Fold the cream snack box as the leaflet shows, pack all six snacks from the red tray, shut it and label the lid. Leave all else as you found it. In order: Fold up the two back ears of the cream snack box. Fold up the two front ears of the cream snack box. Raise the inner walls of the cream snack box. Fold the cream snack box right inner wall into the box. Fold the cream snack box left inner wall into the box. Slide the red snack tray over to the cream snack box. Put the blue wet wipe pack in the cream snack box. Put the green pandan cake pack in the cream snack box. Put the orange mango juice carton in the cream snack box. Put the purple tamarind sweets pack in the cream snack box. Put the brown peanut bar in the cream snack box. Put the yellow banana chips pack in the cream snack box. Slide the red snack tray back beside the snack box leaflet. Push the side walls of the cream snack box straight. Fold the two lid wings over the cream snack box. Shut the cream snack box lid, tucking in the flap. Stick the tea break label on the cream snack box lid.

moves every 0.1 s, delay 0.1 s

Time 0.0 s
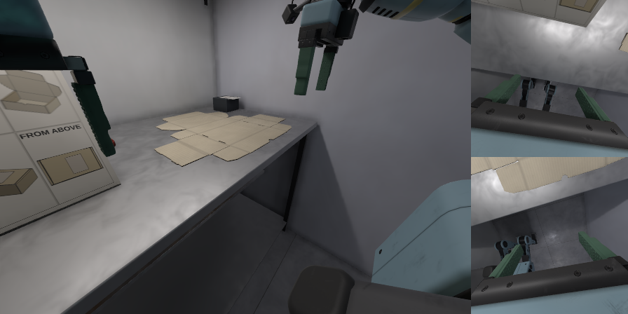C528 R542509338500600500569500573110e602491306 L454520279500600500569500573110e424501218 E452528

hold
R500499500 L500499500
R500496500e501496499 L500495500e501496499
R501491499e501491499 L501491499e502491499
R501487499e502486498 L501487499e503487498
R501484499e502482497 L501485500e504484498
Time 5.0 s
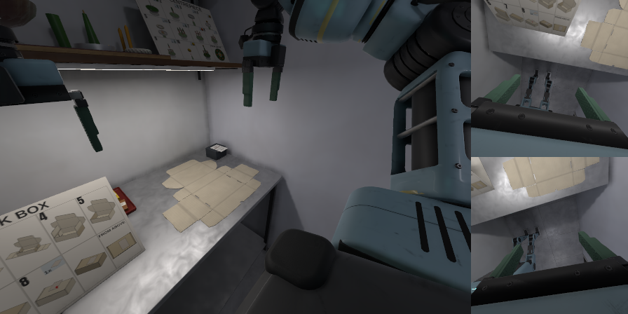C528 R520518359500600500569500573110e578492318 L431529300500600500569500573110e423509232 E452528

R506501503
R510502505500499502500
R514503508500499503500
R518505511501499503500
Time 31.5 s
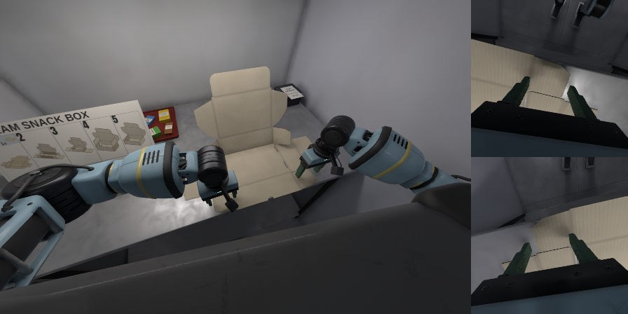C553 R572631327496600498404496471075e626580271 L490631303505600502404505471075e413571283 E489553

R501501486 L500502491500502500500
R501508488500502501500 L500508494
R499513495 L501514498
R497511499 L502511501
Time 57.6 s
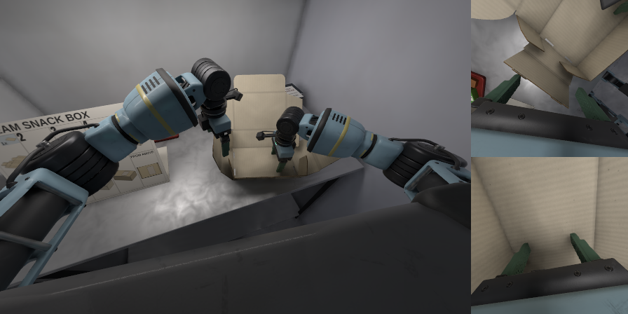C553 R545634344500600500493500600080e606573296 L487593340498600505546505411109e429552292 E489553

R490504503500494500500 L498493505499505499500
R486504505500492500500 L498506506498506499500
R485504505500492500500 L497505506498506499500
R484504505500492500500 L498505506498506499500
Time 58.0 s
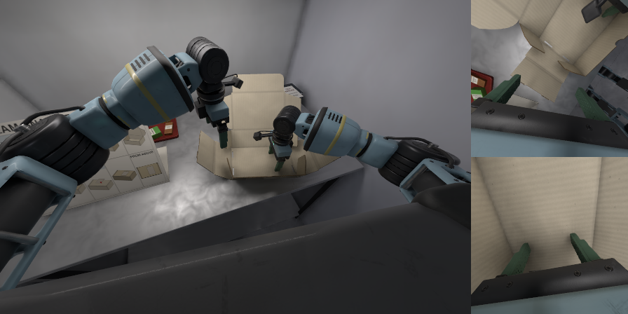C553 R542634345500600500485500599081e601573298 L487589342499600503540503408109e430550292 E489553

R484504505500492500500 L498505506499507499500
R484504505500492501500 L498506506499507500500
R486504505500492500500 L497505506499506500500
R491504503500495500500 L499503504
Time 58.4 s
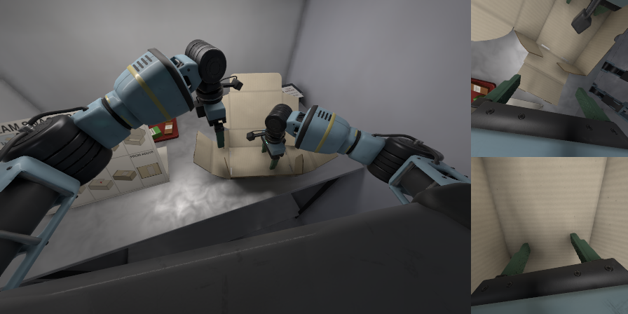C553 R536634348500600500474500597080e596574301 L486592344500600501531501405109e431550292 E489553

hold
R498504500
hold
hold
hold
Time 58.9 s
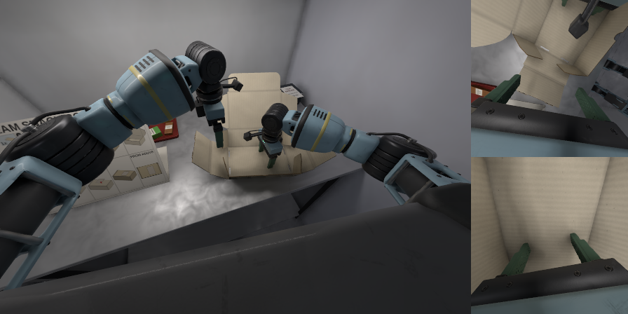C553 R534634348500600500471500596080e595574301 L486592345500600501529501404109e431550293 E489553

hold
hold
L499501502
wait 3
L506511509500507500500
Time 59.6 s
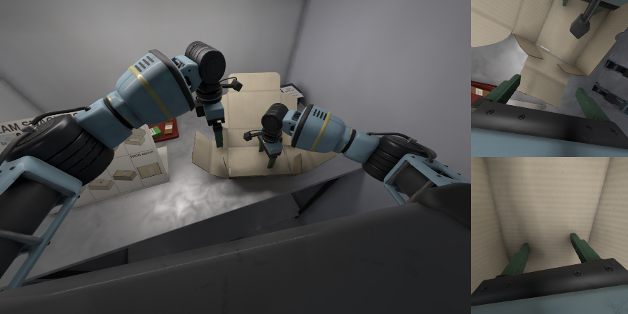C553 R534634348500600500471500596080e595574301 L486592345500600501529501404109e431550292 E489553

L511522517501513500500
L513528519501515500500
L512527518502514500500
L508526513502510501500
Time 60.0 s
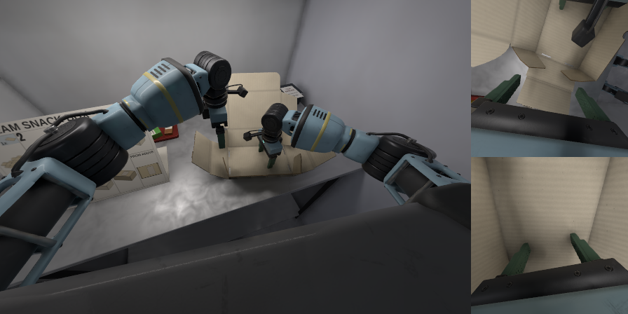C553 R534634348500600500471500596080e595574301 L490601351500600501512501401109e441553293 E489553

L504524506501505501500
L501519502497502500500
L500514500493500499500
L500508500493500499500
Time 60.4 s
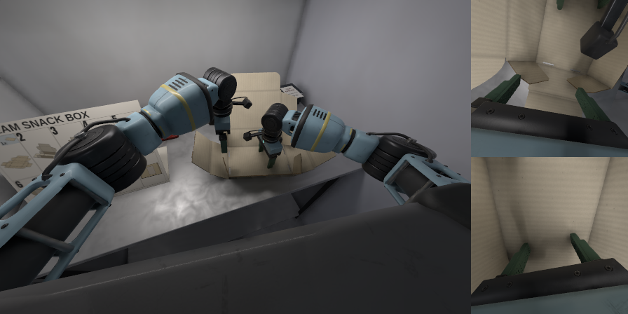C553 R534634348500600500471500596080e595574301 L492610354500600499505499400109e448555292 E489553

L500503499495500499500
L501503495
L501503491
L500504488
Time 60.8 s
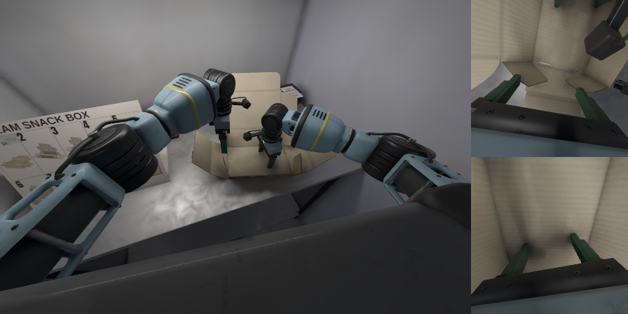C553 R534634348500600500471500596080e595574302 L492611353501600494505494400109e448555292 E489553

L500504487498500500500
L500504487497499500500
L501504489
L500506493502500500500e487503499
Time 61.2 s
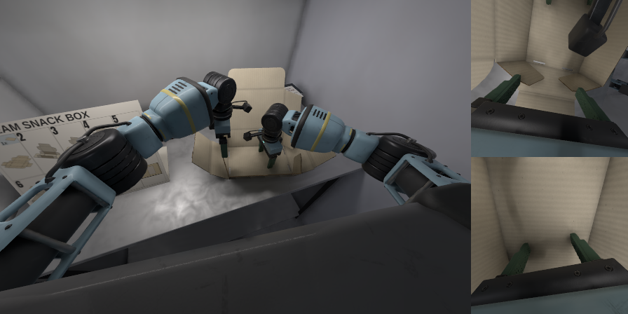C553 R534634348500600500471500596080e595574302 L492611347500600494506494400109e442558292 E489553

R499500499500500500487 L500508497507500500500
R499479497 L501508498505500500500
R500454495500500501479 L502507498501501500482
R502439495 L504508497
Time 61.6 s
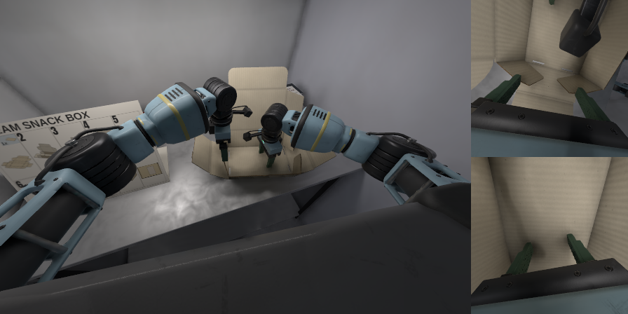C553 R534628347500600500471500596060e597570302 L492612346500600501506501400109e438559291 E489553

R505441494500503500487e509474506 L505510497500501500466
R515450496498514500500 L504510499
R528460499497527501488 L504511499499501500479
R540469501496538503500 L505512499
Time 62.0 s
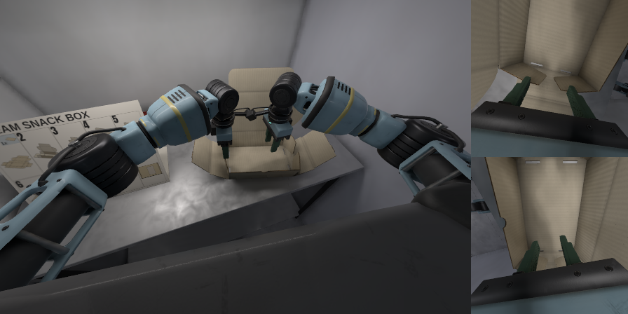C553 R538605345499600499485501599035e604561302 L494614346500600501504501400065e439560291 E489553

R547475501496544503487 L504511499499501500484
R549480502495546503500 L502511500
R548483503495546503500
R548489504495545503500e530490478 L500507500
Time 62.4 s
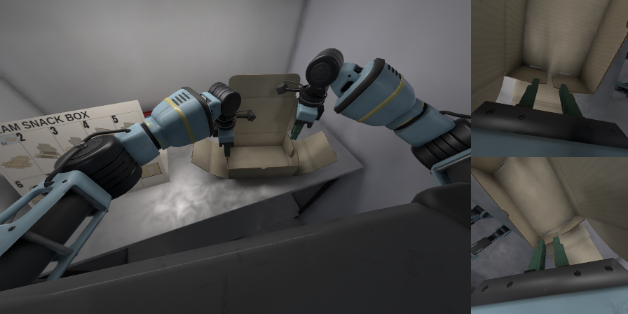C553 R558594345493600496547507588016e617558294 L495615346500600501503501400040e440560291 E489553

R548496506496545503500e528491477
R547503508496544503500e524494477
R544508508496542503500
R540513507496538502500
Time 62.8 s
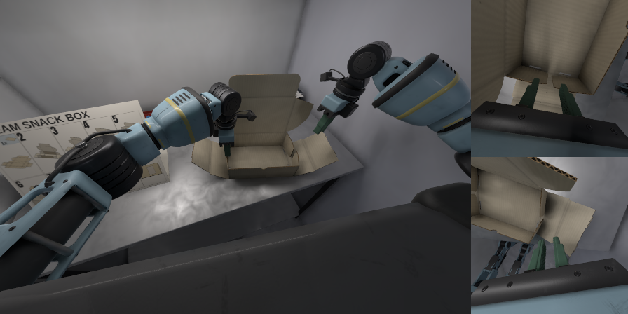C553 R578593347485599497591515539016e628555283 L495616346500600501503501400041e440560291 E489553

R533516506497531501500
R519512504498518501500
hold
hold
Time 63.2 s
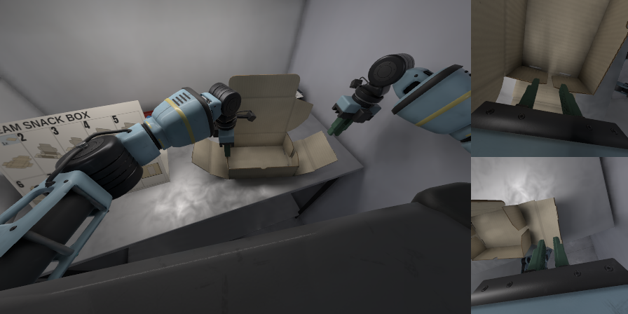C553 R590598348482598500598518502016e631556279 L495616346500600501503501400041e440560291 E489553

hold
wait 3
R500501501
R500501502
hold
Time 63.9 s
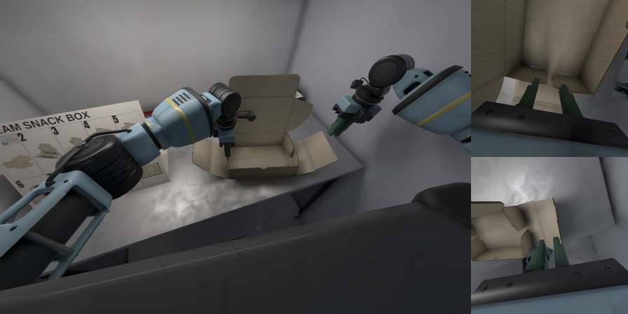C553 R589598348482598500598518503016e631556279 L495616346500600501503501400041e441560291 E489553

hold
R500501501
hold
R508509501
R521523501
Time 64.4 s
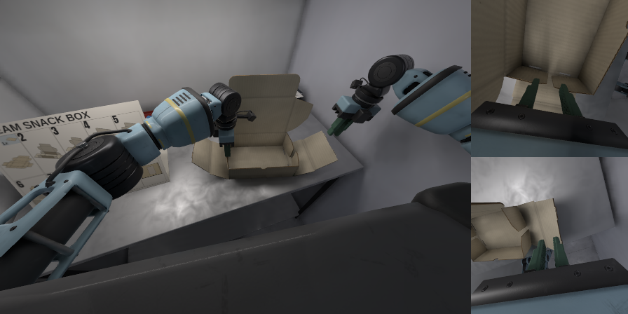C553 R591600348482598500598518503016e631556279 L495616346500600501503501400041e441560291 E489553

R527534502
R522537502
R507529502500500501500
R492513501500501503500
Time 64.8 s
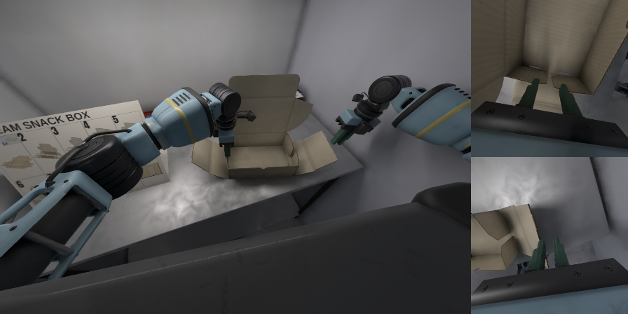C553 R599613349482598499598518503016e632559276 L495616346500600501503501400041e440560291 E489553

R481497500500501506500
R474485500500500509500
R470481499499499513500
R467480499499500519500e501498500
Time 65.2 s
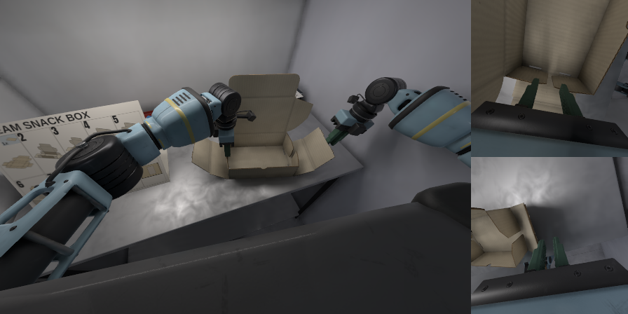C553 R589608348469595499595531503016e632559277 L495616346500600501503501400041e441560291 E489553

R466485499499500521509
R466491499499500519500
R464498499499500517517
R465505499499500515500
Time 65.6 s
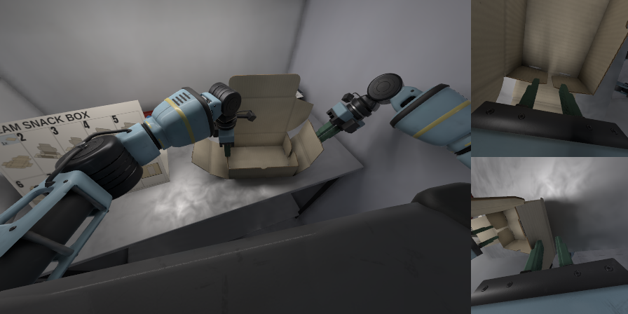C553 R574604348444583499583556502038e631561276 L495615346500600501503501400040e440560291 E489553

R467510500499500515511
R470513500499500515500
R473513500499500516507
R476512500499500518500
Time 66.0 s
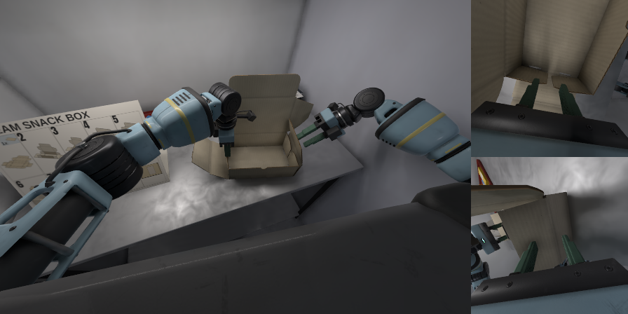C553 R561608348426568498568574502056e628568277 L495615346500600501503501400040e441560291 E489553

R482510500499500514500
R489509500500500505500
R494508500500500497500
R496508501500500494500
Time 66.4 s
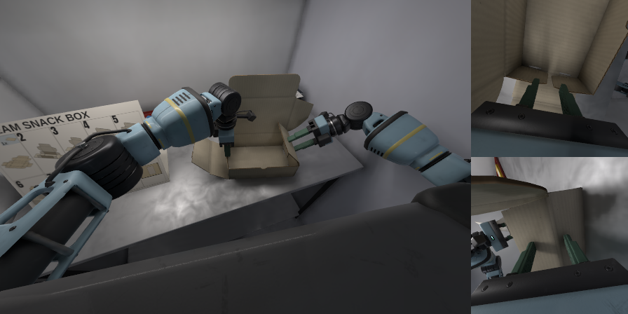C553 R555611348420559498559580502057e626573277 L495615346500600501503501400040e440560291 E489553

R498507501500500494503
hold
hold
hold
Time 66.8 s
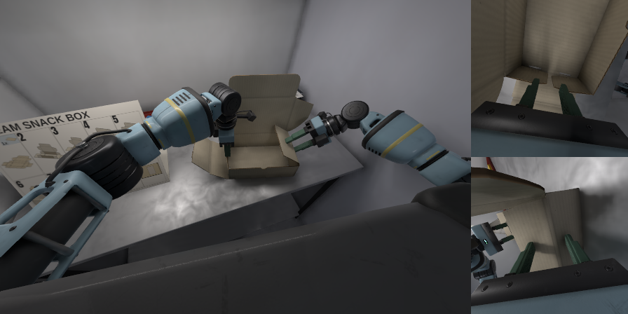C553 R555613348422563498563578502060e626572278 L495615346500600501503501400040e441560291 E489553

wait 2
R500505501500500501500
R500509501e500501500
R499512501500500494500e500496503
R498512501501500484494
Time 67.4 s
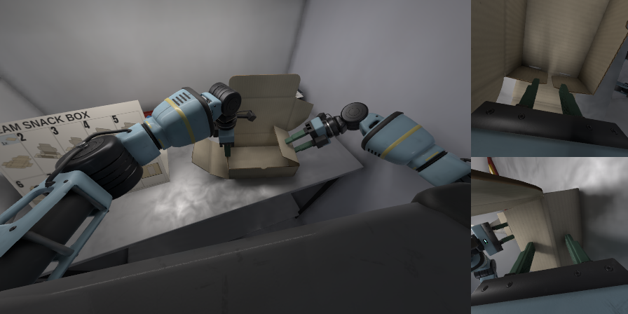C553 R555615347422562498562578502060e626572278 L495615346500600501503501400040e441560291 E489553

R498511501503500478500
R498512501506501476489
R499514501509502476500
R499515502511502478490
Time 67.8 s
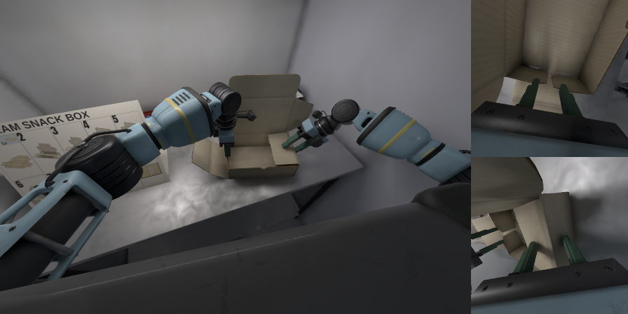C553 R554619348445584503584555505049e625568281 L495615346500600501503501400040e440560291 E489553

R501516503513502479492
R500517504515503481490
R503518504517504483488
R505516504518505485481
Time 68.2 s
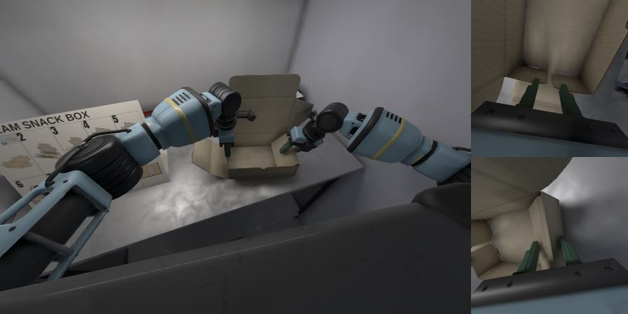C553 R555624349474594523596525508032e624568282 L495615346500600501503501400041e441560291 E489553

R504514503515505487500
R504514502510504489490
R506514502504504491490
R509515502500504492490
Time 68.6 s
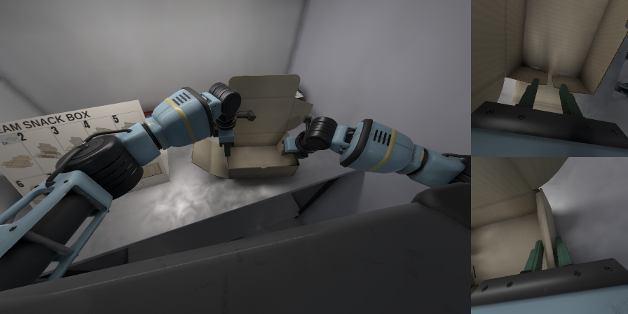C553 R556626350492590543600506505025e623571283 L495615346500600501503501400041e441560292 E489553

R509519502
R509522502
R509523502498501496500
hold
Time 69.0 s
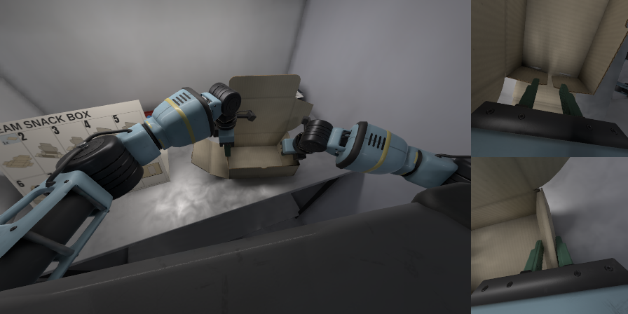C553 R556627350495589544600504503025e623571284 L495616346500600501503501400041e441561292 E489553

hold
hold
hold
R509522502
R509523501
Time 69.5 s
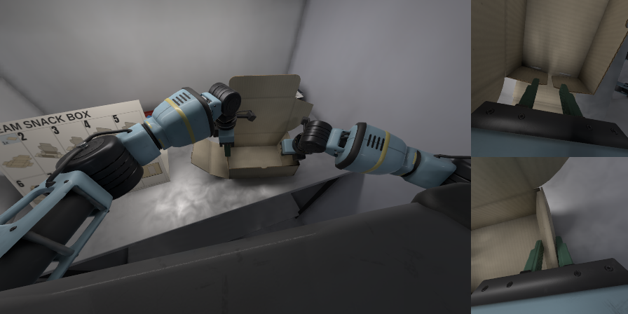C553 R556627350496589544600503503026e622572284 L495615346500600501503501400041e441561292 E489553

R509524501
R509525501
R510525501
R509523501 L500507500499500500500
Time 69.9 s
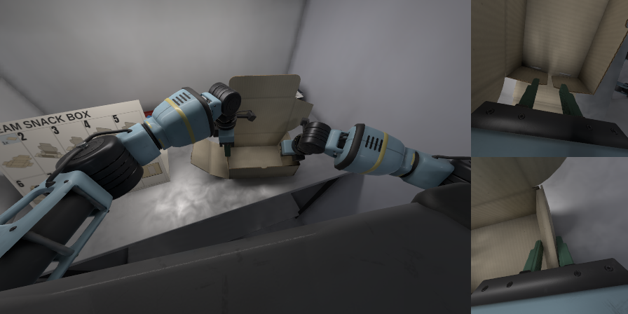C553 R556628350496589545600503504027e622572283 L495615346500600501503501400041e441560292 E489553

hold
R509522500
R510523500
hold
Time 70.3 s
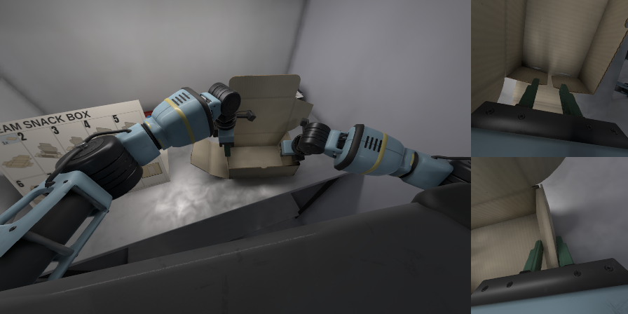C553 R556629350496589545600503503027e622572283 L495615346501600501503501400041e441561292 E489553

hold
R510522500
R510521500
R510513500
R509506500
R509504499
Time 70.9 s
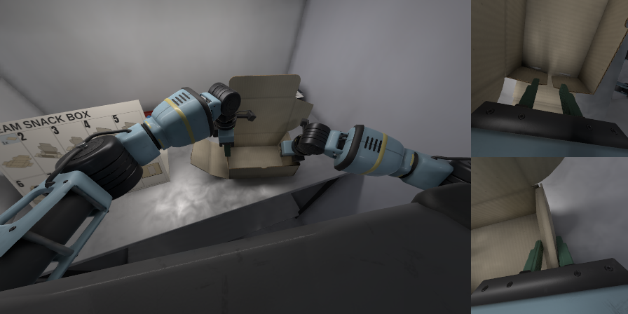C553 R556629350496590544600503503027e622572283 L495615346501600500503500400041e441560291 E489553

hold
hold
L499506500
hold
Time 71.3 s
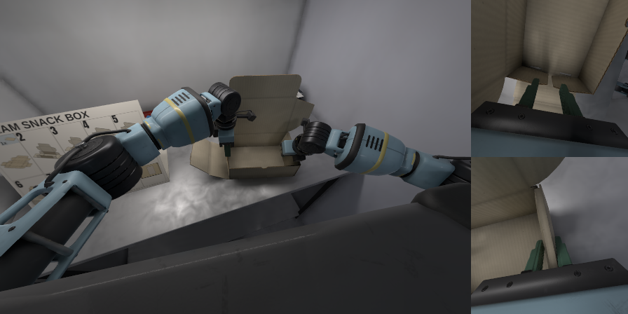C553 R557629349497590543600502503023e622572283 L495615346501600500503500400041e440560291 E489553

R505505500499500497504
R505504500499500497490
R505503500
R505502501
R504501501499501497490e499496503
R504499501499501498490
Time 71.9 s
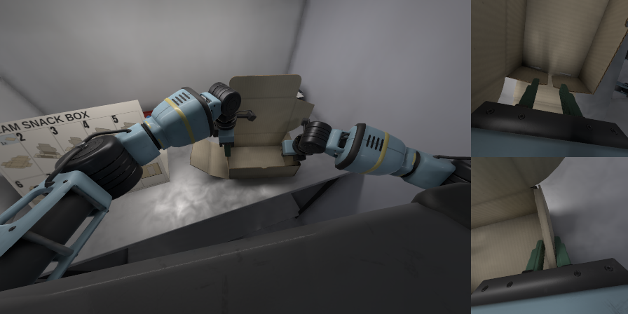C553 R557628349497590543600502503020e622571283 L495615346500600500503500400041e440560291 E489553

R503499501499500498490
R503501500500500498491
R502502500500500498492
R501501500499500498493
